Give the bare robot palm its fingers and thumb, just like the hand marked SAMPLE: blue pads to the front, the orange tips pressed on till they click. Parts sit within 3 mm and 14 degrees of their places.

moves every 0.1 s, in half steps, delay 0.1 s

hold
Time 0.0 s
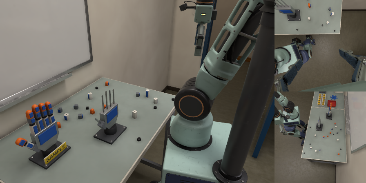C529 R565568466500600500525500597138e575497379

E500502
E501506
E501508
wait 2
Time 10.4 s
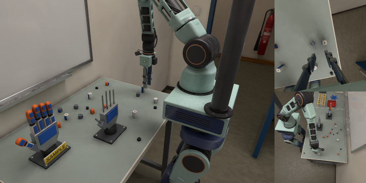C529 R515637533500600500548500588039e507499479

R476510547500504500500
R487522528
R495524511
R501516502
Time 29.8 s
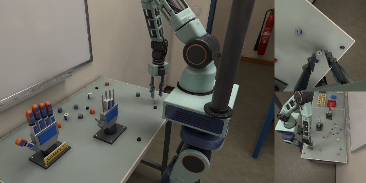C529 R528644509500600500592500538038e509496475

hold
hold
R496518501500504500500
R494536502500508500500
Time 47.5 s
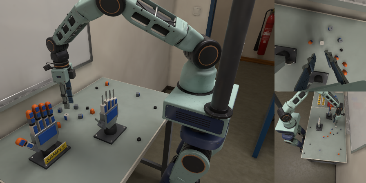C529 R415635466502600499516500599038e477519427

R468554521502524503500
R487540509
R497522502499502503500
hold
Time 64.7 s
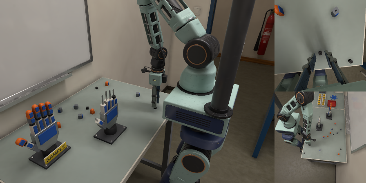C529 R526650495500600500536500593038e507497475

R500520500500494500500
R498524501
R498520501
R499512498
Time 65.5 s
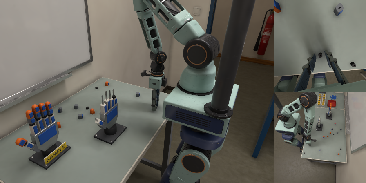C529 R526655495500600500534500594038e502502477

hold
hold
hold
hold
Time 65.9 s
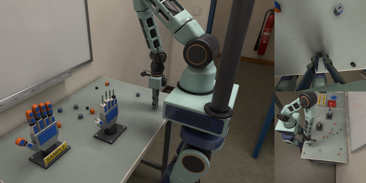C529 R526655495500600500534500594014e502502477

hold
R500490500
R500474500
R489456498500508500500
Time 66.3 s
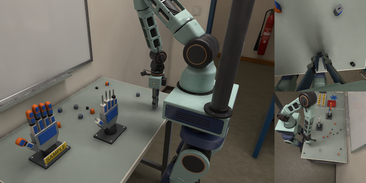C529 R526652495500600500534500594013e504499476

R470444491500520500500e525444440
R455438487502530499500e501452408
R443438480501540497500e483464389
R436440476499546498500e481476382
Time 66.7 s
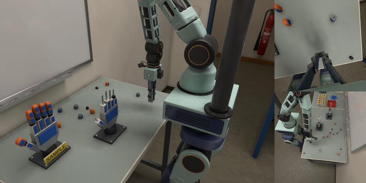C529 R517639492500600501553500584013e507489458

R427438474500550500500e486482379
R419430473500556500500e497484377
R417426469500560500500e505490381
R416426468500560500500e511496391
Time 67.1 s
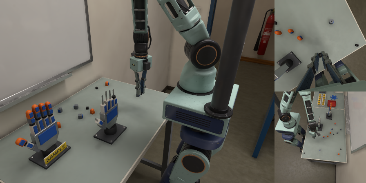C529 R500624486500600500583500556013e506485432

R417426459500560500500e516502398
R421426450498562501500e519508398
R428430435498562501500
R436436423500562500500
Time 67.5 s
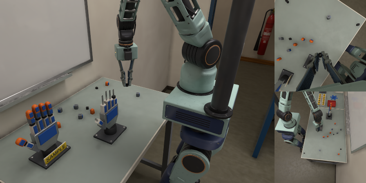C529 R484608475500600500599500513013e511486410

R445442411500562500500
R451448403498562501500e535530397
R459456403498558501500
R468468409498552501500
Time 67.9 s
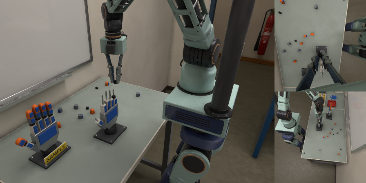C529 R474597458500600500596501474013e517490393

R479488430498538501500
R489512459498520501500
R493518483497508499500
hold
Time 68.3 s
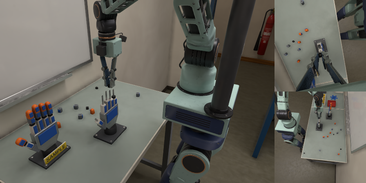C529 R471596445500600500588500452013e522496380

hold
hold
hold
R500504500
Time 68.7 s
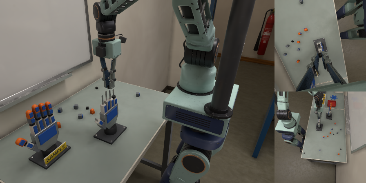C529 R470597445500600499587500452013e521496381

R502506499
R501510497
R499510498
R500512500
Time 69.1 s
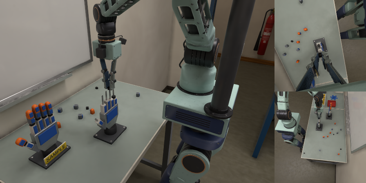C529 R470599445500600500588500452013e521497380

R501512502
R501510502
R500504500
R499500498501500502500
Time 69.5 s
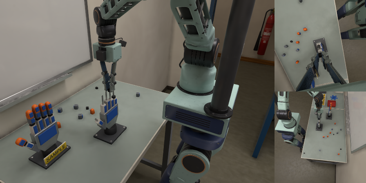C529 R471601445500600499588500452013e520497381

hold
R500500500
R500504500
R500514500
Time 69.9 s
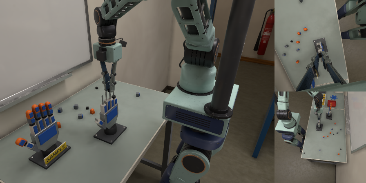C529 R471601445499600500588501452013e520497380

R500526500
R500536500
R500536500e479516497
R500528500e483514497
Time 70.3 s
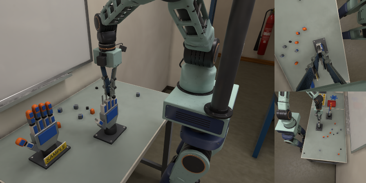C529 R470608445499600500588500452013e516499380

R500518500500500500525
hold
hold
hold
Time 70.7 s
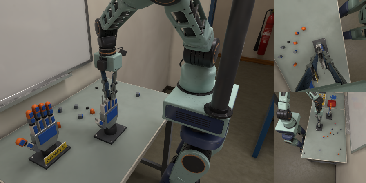C529 R470610445499600500588500452033e515500380

hold
hold
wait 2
R500482500
R500458500
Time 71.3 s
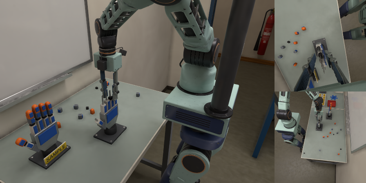C529 R470609445499600500588500452038e516500380

R498430508500498500500
R495420521500492500500
R479458555501478497500
R460508587502466496500e426498566
